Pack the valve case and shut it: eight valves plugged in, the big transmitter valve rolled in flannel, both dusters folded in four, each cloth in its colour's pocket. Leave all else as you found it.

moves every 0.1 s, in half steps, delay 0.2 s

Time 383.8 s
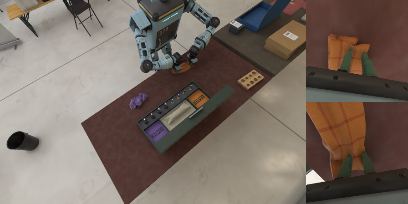C563 R532807492499600502542503409025e464740458 L571807511499600502549502413025e619732568

R499510496498500502495 L502508500500500500495
hold
R499510496500502500495 L502508498500500500495
hold
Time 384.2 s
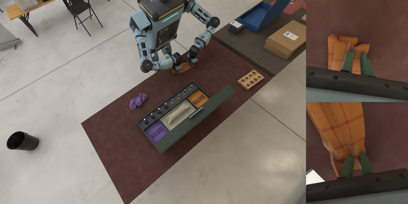C563 R532807492499600502542502409018e464740458 L571807511499600502549502413017e619732568

R497510495498500500495 L504508499500498500495
R497510495498500502500
R497510495500500502497 L504508501500500498495
hold
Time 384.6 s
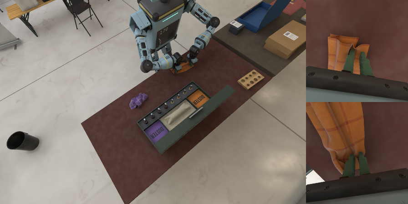C563 R532807492500600502542502409011e464740458 L571807511499600502549502413014e619732568

R497510495498500502497
hold
hold
R496510497500502500500
